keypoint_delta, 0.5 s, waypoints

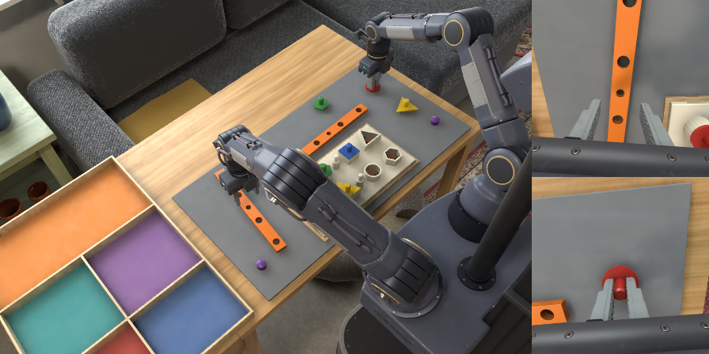R 261 1201 1225, 0 100 0, 76 0 65, 15. L -137 1152 776, 1 100 0, 82 0 57, 50. Base. Camera 1233, -6 81 59, 100 7 0

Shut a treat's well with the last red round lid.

R495431487504499503497499497 L500500500
